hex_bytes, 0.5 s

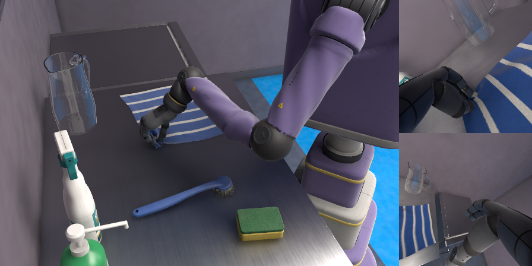R 77 322 1164, 0 100 0, -87 0 49, 83, tips 17 -11 104, 26 92 107, 7 92 107. L -120 727 890, -1 100 0, 94 0 35, 6, tips 17 -26 106, 26 -48 107, 7 -48 107. Camera 743, 0 62 78, 100 0 0

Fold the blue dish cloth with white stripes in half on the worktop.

8008008008008008000008008008008008008008008008008028337FE800800800FFF8037A27F880084C80180084C801
